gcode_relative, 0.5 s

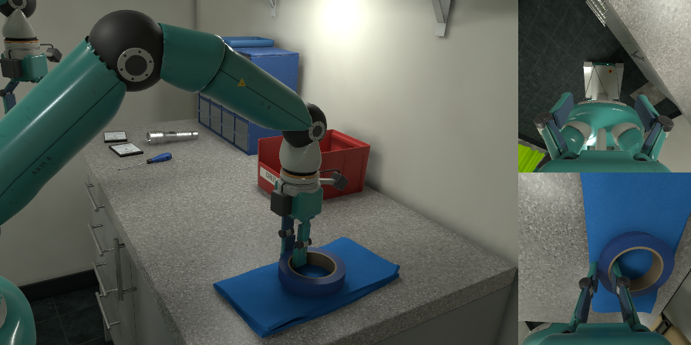R 349 -596 34, 0 0 -100, -60 -80 0, 18. L 439 -3 192, 0 0 -100, 0 -100 0, 96. Camera -321 -706 454, 90 24 -37, 27 -96 4

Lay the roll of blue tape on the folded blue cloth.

T1 G91 G1 X0.1 Y0.7 Z-0.9 A0.0 B0.0 C0.0 S44.4
